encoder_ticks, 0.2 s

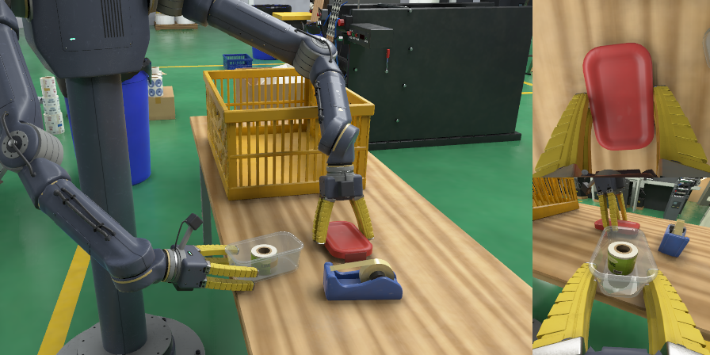R joints 44 3 -53 32 142 -67 91, 670 98 22, 8 95 -29, 100 -8 0, 76. L joints 58 45 -84 75 84 -60 29, 671 368 11, 27 -10 -96, -35 -94 0, 94. Camera 1508 -366 603, -79 49 -37, 53 85 0
2553,2081,1448,2412,3662,1285,3086,76,2703,2565,1094,2899,3004,1366,2383,94

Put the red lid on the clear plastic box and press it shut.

2553,2082,1447,2414,3661,1286,3087,66,2711,2571,1094,2912,3009,1353,2392,81
